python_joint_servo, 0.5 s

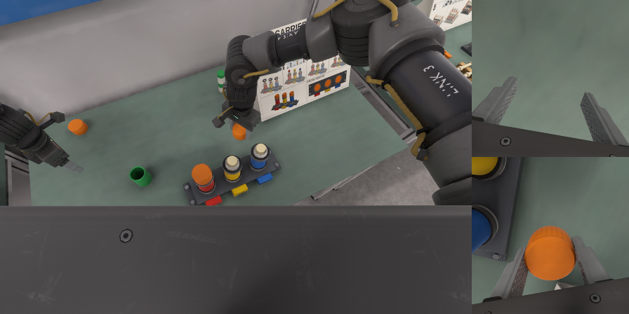R joints 87 -3 -121 82 -59 1 -148, 495 -16 91, 0 0 -100, 59 81 0, 53. L joints 87 72 -121 102 -57 -7 -100, 382 527 91, -1 0 -100, -61 -79 1, 80. Torso joints 926. Base. Camera 112 0 719, 41 0 -91, 0 -100 0
right.servo_j([1.521, -0.058, -2.114, 1.425, -1.030, 0.026, -2.576])
right.gripper.move(0.053)
left.servo_j([1.521, 1.261, -2.120, 1.779, -0.994, -0.128, -1.749])
left.gripper.move(0.080)
torso.move(0.926)
base.move(0.000, 0.000, 0.000)

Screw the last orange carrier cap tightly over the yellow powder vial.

right.servo_j([1.522, -0.063, -2.113, 1.424, -1.033, 0.026, -2.572])
right.gripper.move(0.043)
left.servo_j([1.521, 1.265, -2.120, 1.778, -0.991, -0.128, -1.754])
base.move(0.012, -0.001, -0.204)
